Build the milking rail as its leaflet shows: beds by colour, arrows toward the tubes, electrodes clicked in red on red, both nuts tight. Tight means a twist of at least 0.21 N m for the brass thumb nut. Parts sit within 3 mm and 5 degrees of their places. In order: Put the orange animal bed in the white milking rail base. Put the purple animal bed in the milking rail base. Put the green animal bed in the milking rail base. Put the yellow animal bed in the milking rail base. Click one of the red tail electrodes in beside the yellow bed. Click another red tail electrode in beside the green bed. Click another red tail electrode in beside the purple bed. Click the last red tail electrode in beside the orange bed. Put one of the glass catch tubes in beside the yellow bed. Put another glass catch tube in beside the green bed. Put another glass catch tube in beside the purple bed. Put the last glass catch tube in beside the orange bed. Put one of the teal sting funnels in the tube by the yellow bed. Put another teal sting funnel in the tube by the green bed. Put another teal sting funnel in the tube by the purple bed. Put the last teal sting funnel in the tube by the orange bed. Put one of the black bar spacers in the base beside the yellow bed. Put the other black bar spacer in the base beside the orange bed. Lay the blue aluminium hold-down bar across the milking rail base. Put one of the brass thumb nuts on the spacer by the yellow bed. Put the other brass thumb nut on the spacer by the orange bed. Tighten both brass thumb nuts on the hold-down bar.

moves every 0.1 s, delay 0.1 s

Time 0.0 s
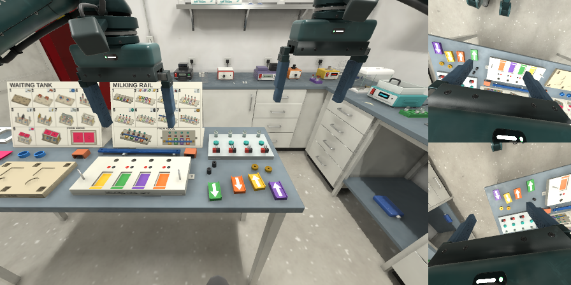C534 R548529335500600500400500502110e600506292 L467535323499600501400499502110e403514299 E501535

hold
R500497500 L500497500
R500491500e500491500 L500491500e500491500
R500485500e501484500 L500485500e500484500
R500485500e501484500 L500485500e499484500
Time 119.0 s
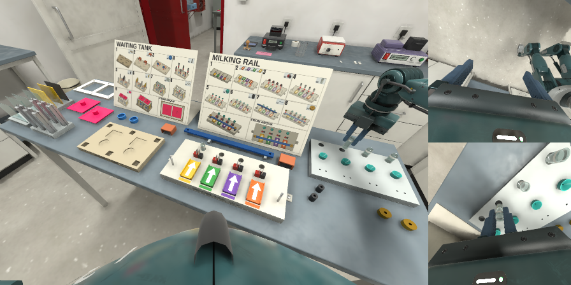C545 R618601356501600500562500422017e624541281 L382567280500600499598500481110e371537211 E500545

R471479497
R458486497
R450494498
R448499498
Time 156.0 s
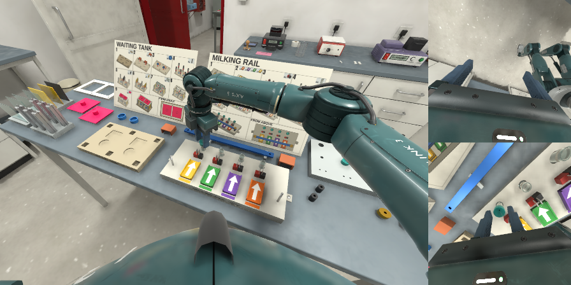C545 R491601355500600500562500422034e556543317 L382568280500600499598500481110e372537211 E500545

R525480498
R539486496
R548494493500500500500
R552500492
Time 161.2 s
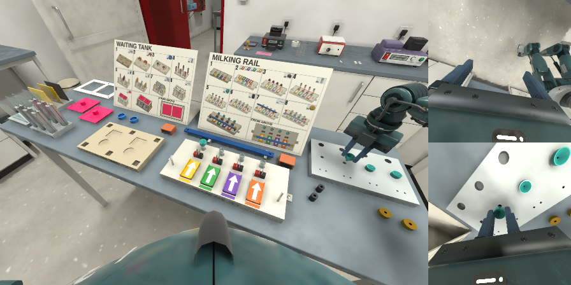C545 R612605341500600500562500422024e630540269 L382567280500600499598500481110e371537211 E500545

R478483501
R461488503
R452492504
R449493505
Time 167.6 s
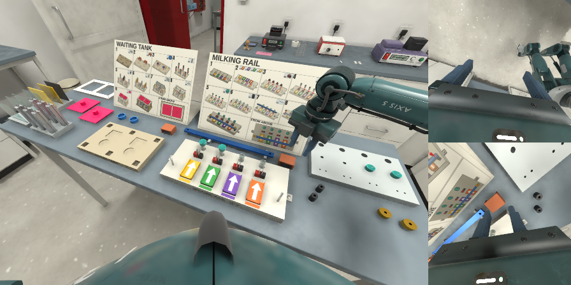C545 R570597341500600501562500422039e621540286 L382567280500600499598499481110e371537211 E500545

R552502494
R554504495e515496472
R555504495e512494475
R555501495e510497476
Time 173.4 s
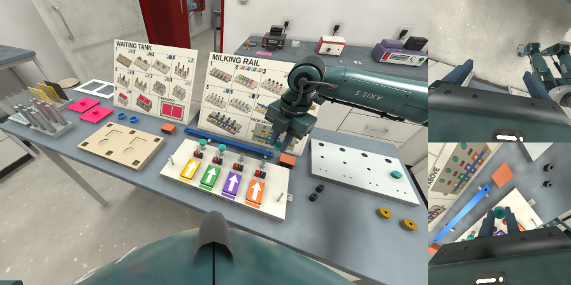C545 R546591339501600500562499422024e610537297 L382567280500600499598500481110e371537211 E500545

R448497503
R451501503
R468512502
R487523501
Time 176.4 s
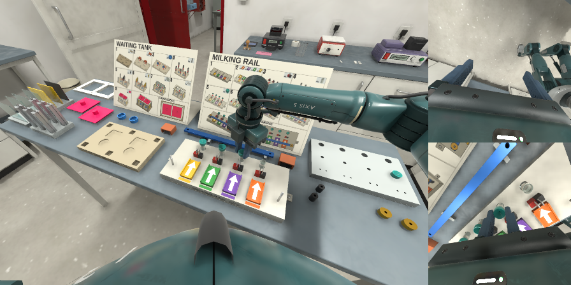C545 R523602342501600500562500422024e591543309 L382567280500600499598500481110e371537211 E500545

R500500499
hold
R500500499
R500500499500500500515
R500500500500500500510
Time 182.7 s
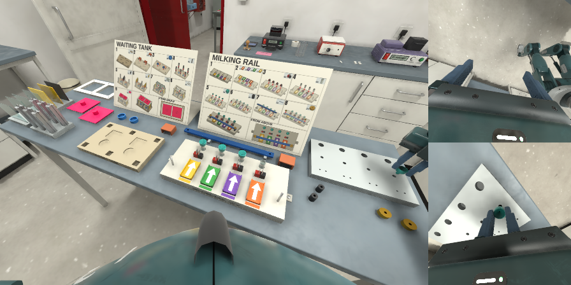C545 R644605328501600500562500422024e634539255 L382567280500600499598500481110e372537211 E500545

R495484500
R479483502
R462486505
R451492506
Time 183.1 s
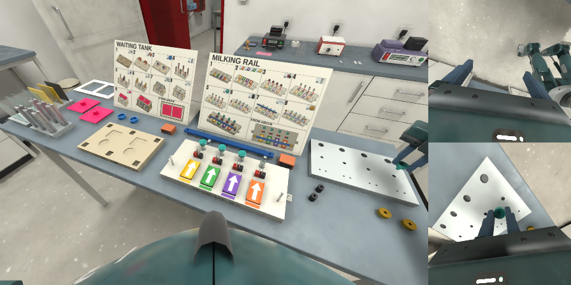C545 R638599329501600501562500422024e635538254 L382567280500600499598500481110e371537211 E500545

R447496504
R446496503
R445495503
R445495504e495498520
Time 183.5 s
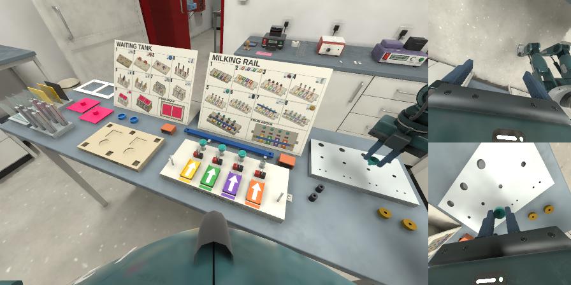C545 R615597331501600501562500422024e634538257 L382567280500600499598500481110e371537211 E500545

R445494506e494496524
R445493506
R444492504
R445493504
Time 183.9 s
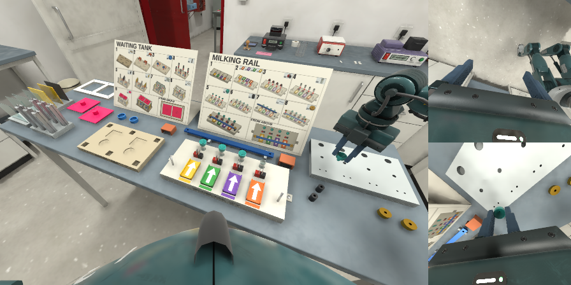C545 R595594333501600501562500422024e631537267 L382568280500600499598500481110e372537211 E500545

R446495504
R446496503
R446496501
R447496502
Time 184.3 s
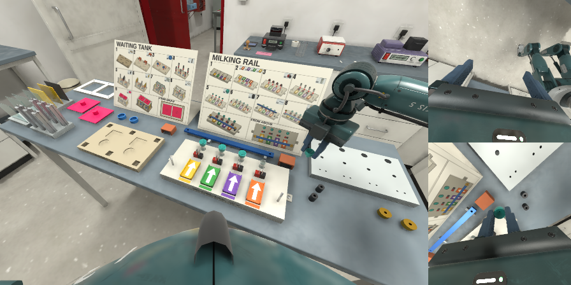C545 R568592334501600500562500422024e624538281 L382567280500600499598500481110e371537211 E500545

R447495503e472496534
R449496504
R454499503
R470510502
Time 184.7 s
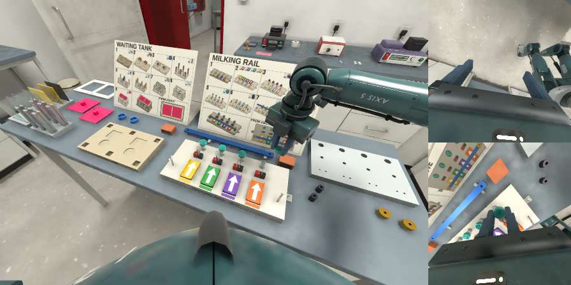C545 R546590335501600500562500422024e612537296 L382568280500600499598500481110e372537211 E500545

R487520501
R497520500
R500514499
R500507499
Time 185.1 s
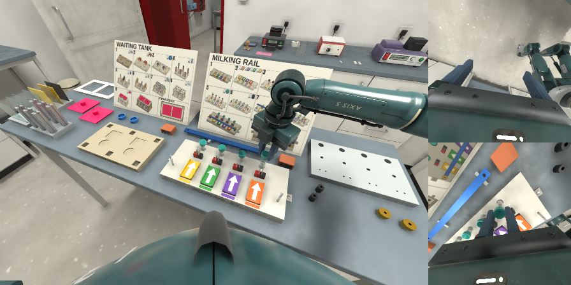C545 R540597336500600500562500422024e606540300 L382568280500600499598500481110e371537211 E500545

hold
R501500500
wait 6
R500502500
R499504500
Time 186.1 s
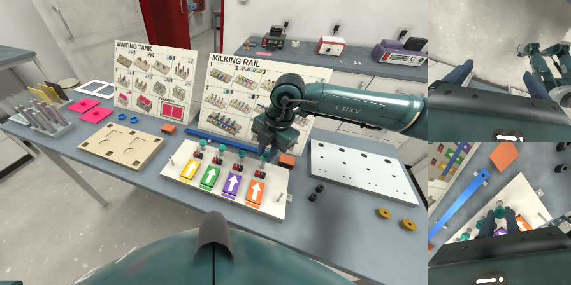C545 R540598336501600500562500422024e606541300 L382568280500600499598500481110e372537211 E500545

R499506500
R500506500
R500506500
R500507500
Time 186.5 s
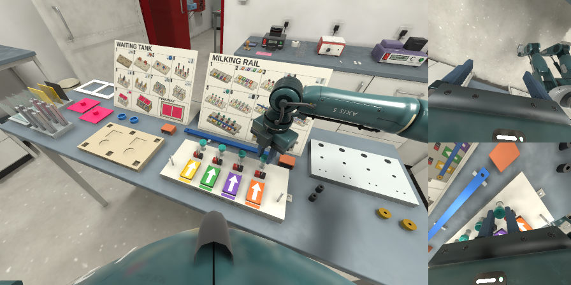C545 R540600335501600500562500422024e606542300 L382568280500600499598500481110e372537211 E500545

R500506500
R500504500
hold
hold
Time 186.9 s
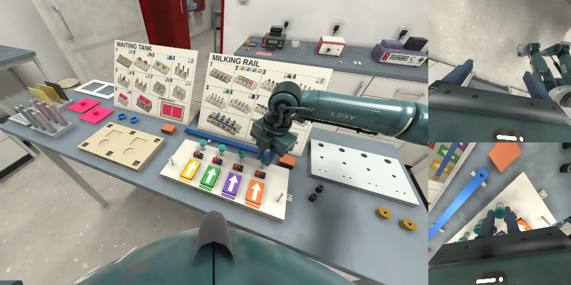C545 R540603335501600500562500422024e606543300 L382568280500600499598500481110e372537211 E500545

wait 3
R500500500500500500514
R500500500500500500510
hold
hold
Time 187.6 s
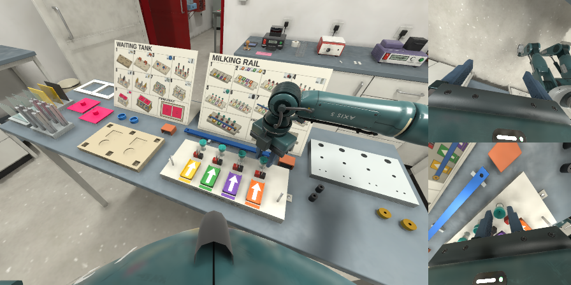C545 R540603335501600500562500422034e606543300 L382568280500600499598500481110e372537211 E500545

R500496500
R500488500
R508483497
R521482492500500500503
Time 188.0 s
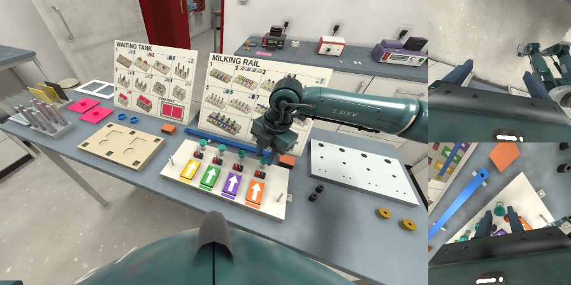C545 R540600335500600501562500422034e606542300 L382568280500600499598500481110e372537211 E500545

R533489486
R540501483
R544508482500500500495
R546508482
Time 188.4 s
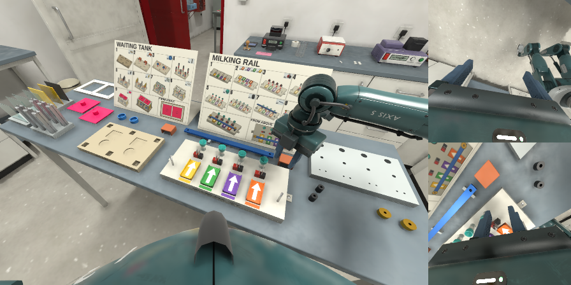C545 R552596330500600501562500422037e616540291 L382568280500600499598499481110e372537211 E500545

R547508482
R547510483
R541514485
R532520488
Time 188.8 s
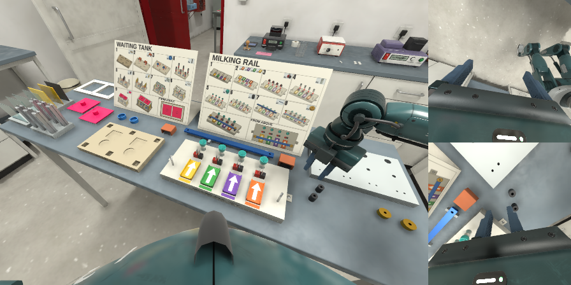C545 R573600323500600501562501422032e629541272 L382568280500600499598499481110e372537211 E500545

R520522492
R508520496
R501515499
R499507500
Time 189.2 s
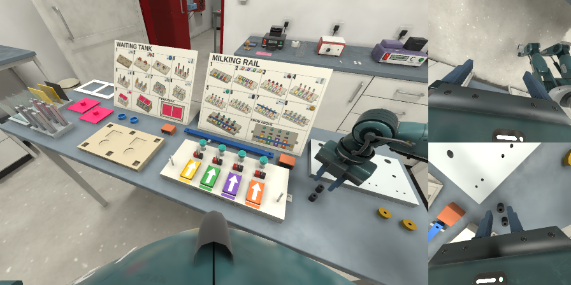C545 R582610319500600501562500422032e632542264 L382568280500600499598500481110e372537211 E500545

hold
hold
hold
hold
R500506499
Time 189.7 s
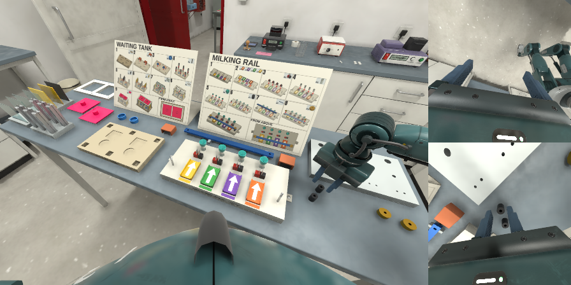C545 R582611319501600501562500422032e632542264 L382568280500600499598500481110e372537211 E500545

R500511498
R501513497
R501511498e499499502
R501507499
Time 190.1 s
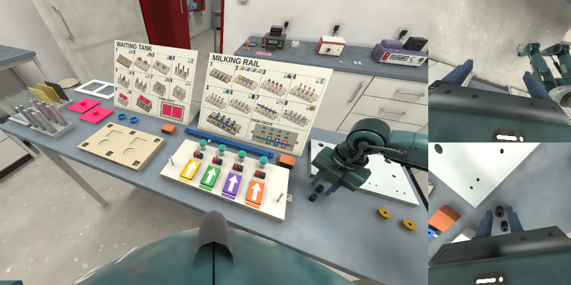C545 R582615318500600500562500422032e632543264 L382568280500600499598500481110e372537211 E500545

R500502500
hold
R500500500500500500479
hold
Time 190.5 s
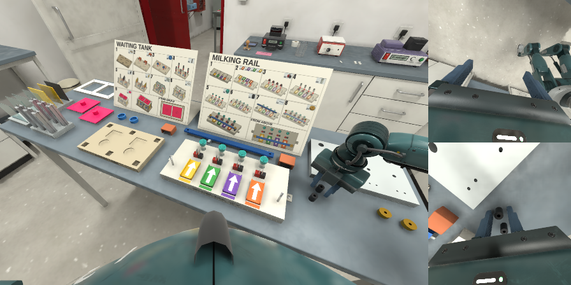C545 R582616318500600501562500422031e632542264 L382567280500600499598500481110e372537211 E500545

hold
hold
R500498500
R500492500
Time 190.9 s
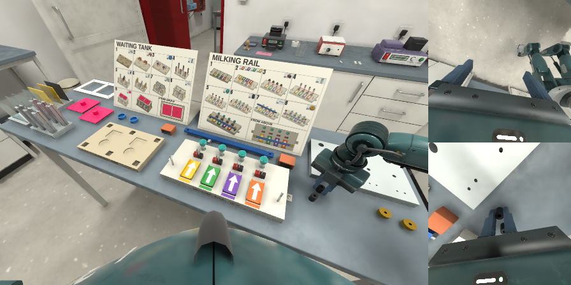C545 R582616318500600501562500422017e632542264 L382567280500600499598500481110e372537211 E500545

R501486500500500500490
R501483500
R501483500
R500489500
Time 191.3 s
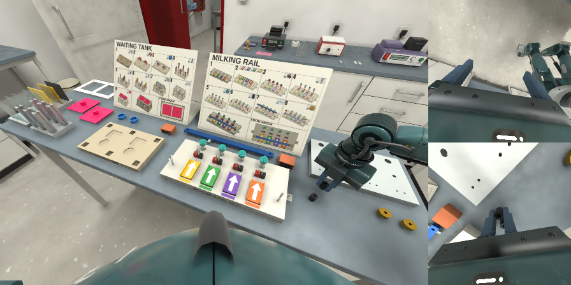C545 R582611318501600501562500422017e632541263 L382567280500600499598500481110e372537211 E500545

hold
hold
hold
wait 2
R498491500
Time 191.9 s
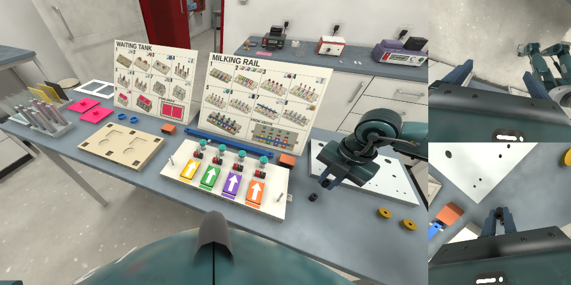C545 R582608318501600501562500422017e632541263 L382567280500600499598500481110e372537211 E500545

R493483501
R477481503500499500500
R460484506499497500500
R450487508499497500500
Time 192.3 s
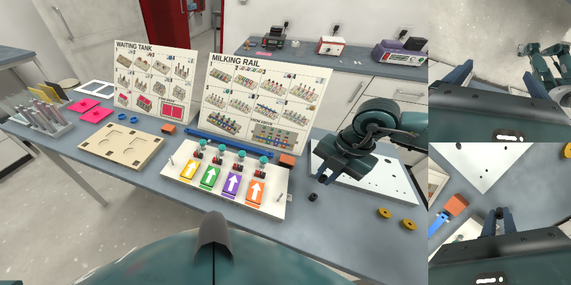C545 R575602319500600501563500422017e631540266 L382567280500600499598500481110e371537211 E500545

R447489509500497500500e474498547
R446491509500496500500e470497547
R447493509500496500500e467499544
R448493510500497501500e465499540
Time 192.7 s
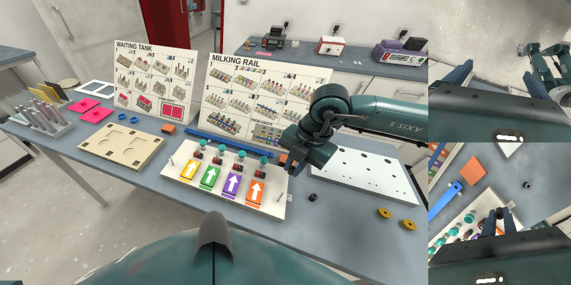C545 R555598322501600500567499425017e621540286 L382568280500600499598500481110e371537211 E500545

R448493510500497501500
R448493510500496500500
R447493510501496500500
R447494510501497501500
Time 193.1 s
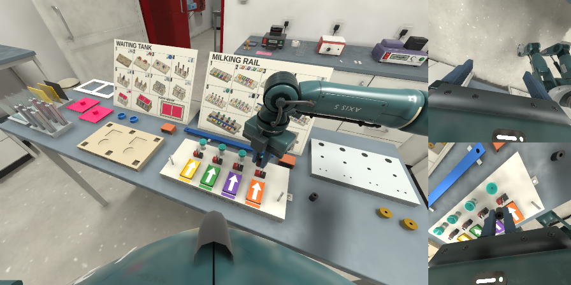C545 R530593327501600500571499430017e604538302 L382567280500600499598500481110e371537211 E500545

R447493510500497501500
R447492509500497500500
R447492508501496500500
R446493509501496501500
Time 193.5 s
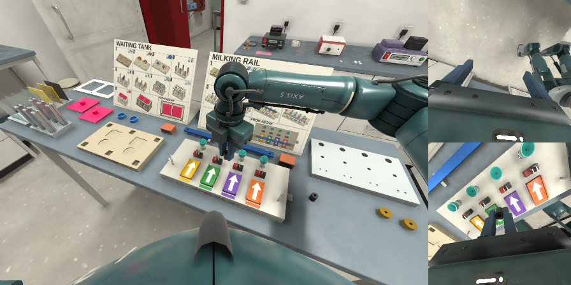C545 R510591330501600500574499432017e582537313 L382567280500600499598500481110e371537211 E500545

R445493509500496501500
R444493509500497501500
R445493508501497500500
R448495508501496500500
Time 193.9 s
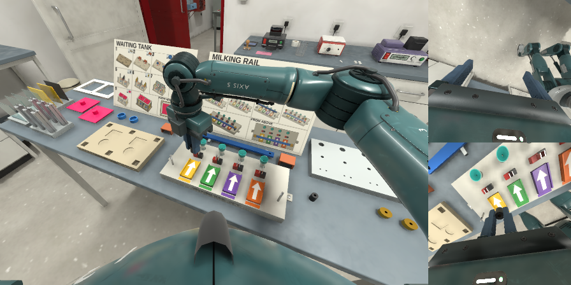C545 R483587334501600499578499437017e559536317 L382567280500600499598500481110e371537211 E500545

R454499508501496501500
R471510506
R488520504
R498521502
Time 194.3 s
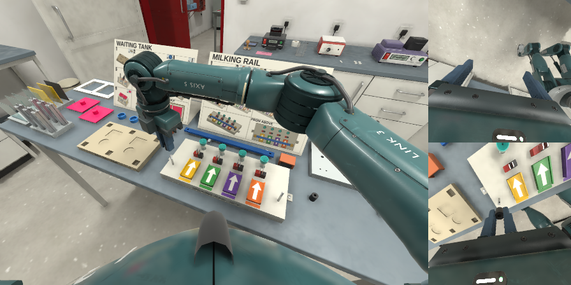C545 R467589337501600500580499440017e539535314 L382567280500600499598500481110e372537211 E500545

R501515501
hold
R501502500
hold
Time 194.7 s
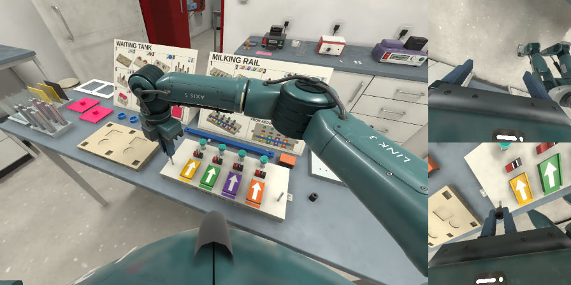C545 R467595337500600500580500440017e538538314 L382567280500600499598500481110e371537211 E500545

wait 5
R501501500
R501503500
R500505500
R500505500
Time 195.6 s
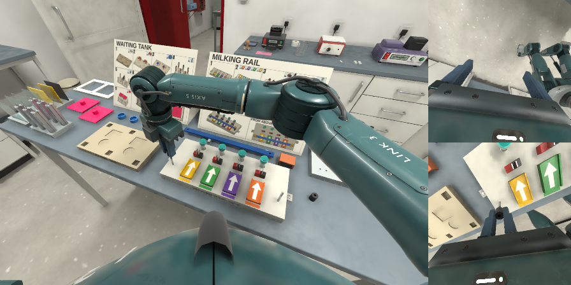C545 R467596337500600500580500440017e539539314 L382567280500600499598500481110e371537211 E500545

R500504500
R500503500
R500503500
hold
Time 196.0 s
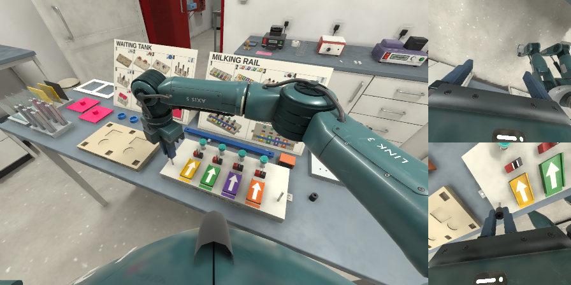C545 R467597337500600500580500440017e539540314 L382567280500600499598500481110e371537211 E500545

R500501500
hold
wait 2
R500506500
R500513500
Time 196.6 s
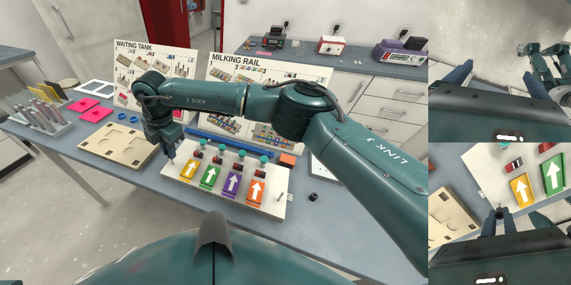C545 R467598337500600500580500440017e539540314 L382567280500600499598500481110e371537211 E500545

R500519500
R499521500
R499517500
R500512499
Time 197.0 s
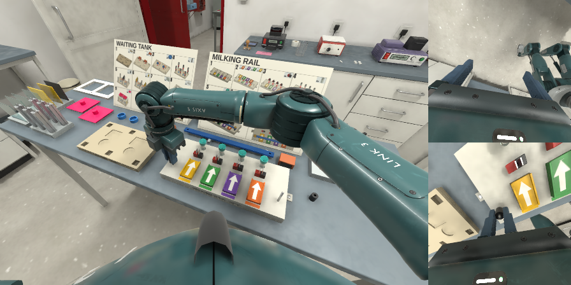C545 R467605337500600500580500440017e538544314 L382567280500600499598500481110e371537211 E500545

R500506499
R500502500500500500515
R500501500500500500511
hold
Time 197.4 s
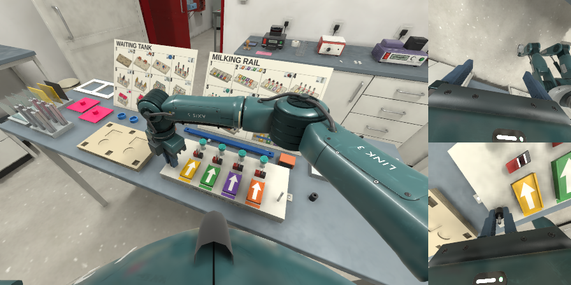C545 R467608337500600501580500440021e538545314 L382567280500600499598500481110e371537211 E500545

hold
R500498500
R499491501
R499482501
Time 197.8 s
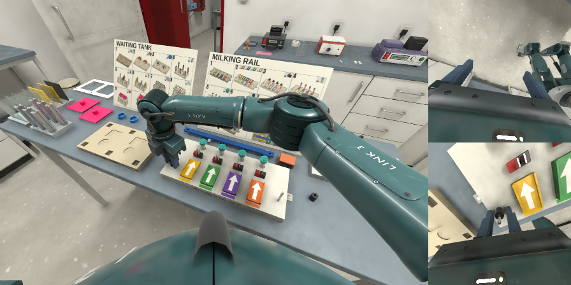C545 R467608337500600501580500440028e538545314 L382567280500600499598500481110e371537211 E500545

R501471499
R505463496
R511459495
R519461494500500500505
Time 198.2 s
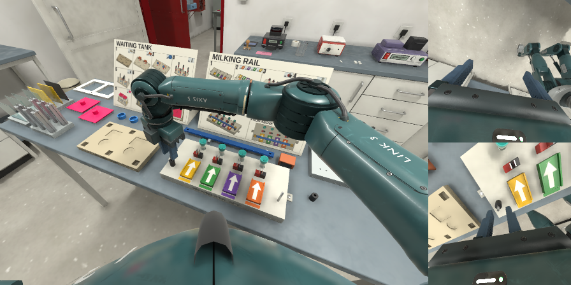C545 R468594336500600501580500440028e540539315 L382567280500600499598500481110e371537211 E500545

R529469493
R538479491
R547491491
R551500490
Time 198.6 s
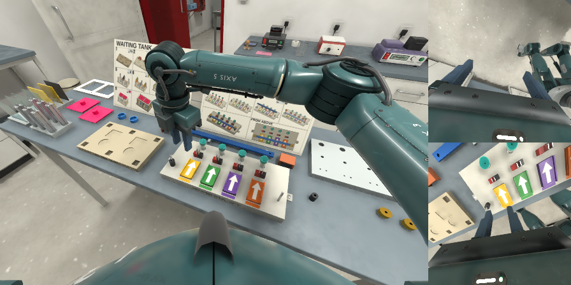C545 R482582333500600501580501440033e553532317 L382567280500600499598499481110e371537211 E500545

R551506489
R549509487
R549511487
R551512488
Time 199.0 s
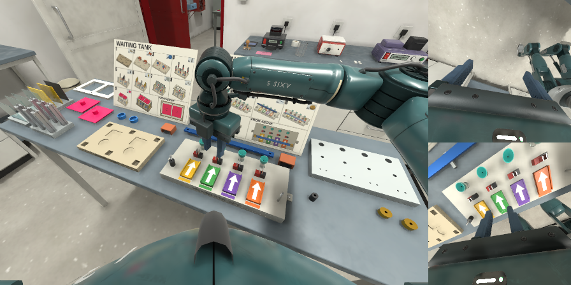C545 R501584329500600501580501440033e575534315 L382567280500600499598499481110e371537211 E500545

R551514488
R550515488
R550514487499500499500
R550512487
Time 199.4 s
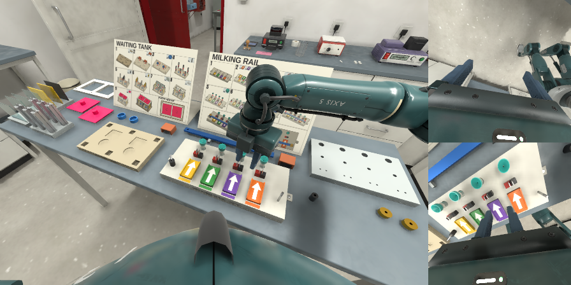C545 R525590323500600501580501440033e596537307 L382567280500600499598499481110e371537211 E500545

R551512487
R551512487
R551512488
R550511489e535499455
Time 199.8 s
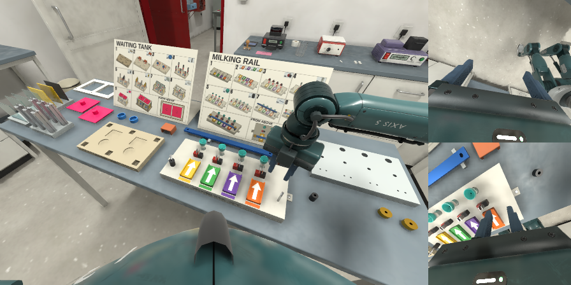C545 R547595317500600501580500440033e615540292 L382567280500600499598499481110e371537211 E500545

R549511489e530497454
R548512488e526497453
R540517491
R529520495
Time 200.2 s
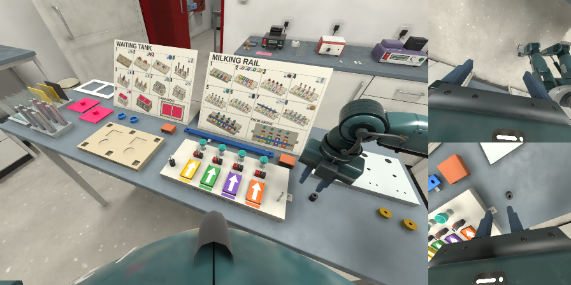C545 R568601312500600501580500440033e629539272 L382567280500600499598500481110e371537211 E500545

R515521497
R505519499
R501512500
hold
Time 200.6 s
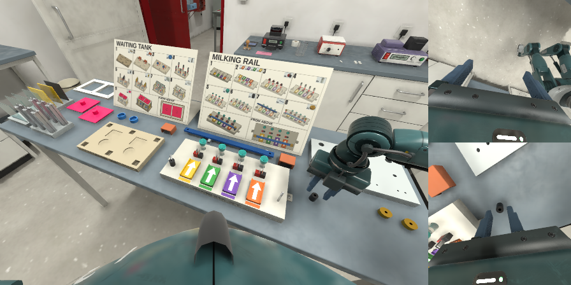C545 R574609311500600500580500440033e632541265 L382567280500600499598500481110e371537211 E500545

hold
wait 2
R499506500
R499512499
R500514499
